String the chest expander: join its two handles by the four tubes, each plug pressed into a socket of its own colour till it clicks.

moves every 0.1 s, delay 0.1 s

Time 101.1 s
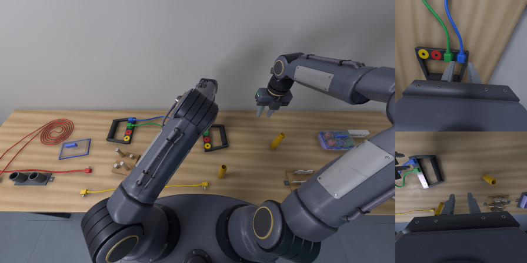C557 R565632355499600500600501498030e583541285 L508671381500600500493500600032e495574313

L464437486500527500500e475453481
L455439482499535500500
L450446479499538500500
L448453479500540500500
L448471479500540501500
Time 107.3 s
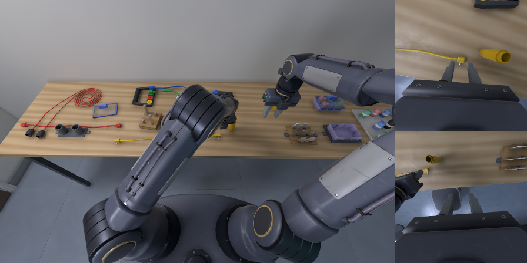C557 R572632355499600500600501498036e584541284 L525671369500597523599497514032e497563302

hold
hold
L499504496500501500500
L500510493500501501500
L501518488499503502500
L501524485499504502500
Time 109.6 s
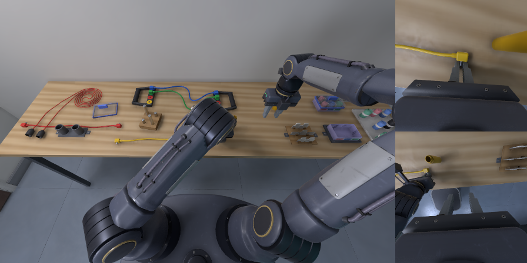C557 R572632355499600500600501498036e584541284 L526693363498598522600500509007e504576305

hold
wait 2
L499490499
R498499499500500502500 L497480499
R495498499499499506500 L489463497
R489498499498497510500 L479449495500501500500
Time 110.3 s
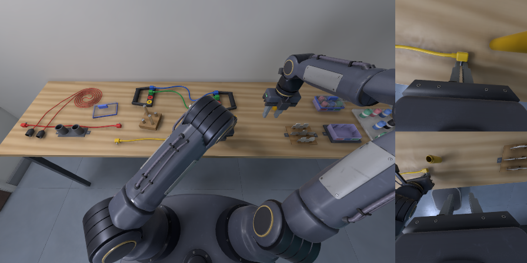C557 R571632355497600500600503498036e584541284 L525688363498598522600500509006e503573304

R476496500498496513500 L468440493500505498500
R462495500498496516500 L458439491500510496500
R452493501498496517500 L453439490500519493500
R448492501498496517500 L453439490501528490500
R446492501498496517500 L452440490504533488500
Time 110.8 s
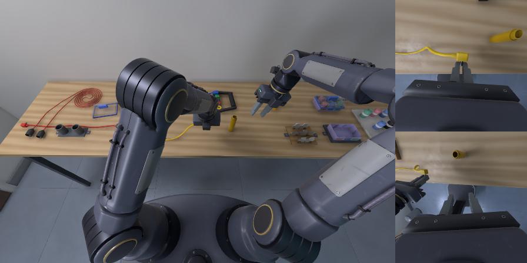C557 R555629356472596495596529505036e586544286 L506657359510597522599492488006e479547299

R446493501498496518500 L452446490506534486500
R448493500498497517500 L457462491508533486500
R449493501499497517500 L462477493510532487500e428503487
R449492501499497517500 L474490495513531487500e445510494
R447492501499497518500 L485496496516531486500
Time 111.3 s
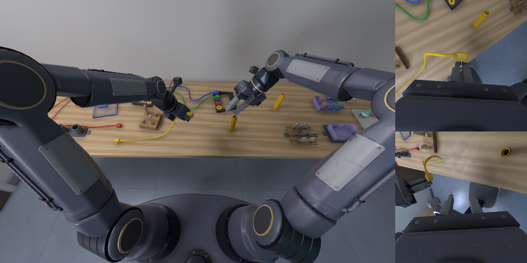C557 R528626357444582489582557509036e587548294 L485637355544588519571478434006e431537291

R447493501499497517500e503519522 L494499498518530485500
R447494501500497517500 L498499499520529485500
R448499499500498513500 L499499500520524487500
R448505497500499509500 L499499500518519488500
R455512495 L499499499512511492500
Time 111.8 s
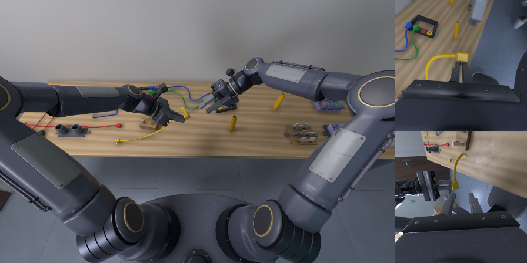C557 R500624357425564485563576512036e587557305 L482636355572567515527493404006e408547293

R465517494 L500499499506505496500
R475517494
R483514496 L501500498501501500500
R492507498
R498502498
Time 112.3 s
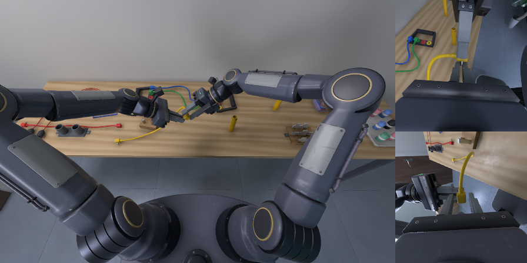C557 R486631355424563485562578512036e581562313 L482636355577562515519500402006e402552294

hold
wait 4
R501500499 L501499499
R502500499
hold
hold
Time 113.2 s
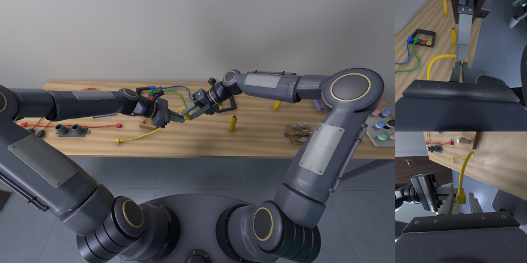C557 R485632355424563485562578512036e580562313 L483636355577562515519500402006e402552295

hold
R500499499500500501464
hold
hold
hold
hold
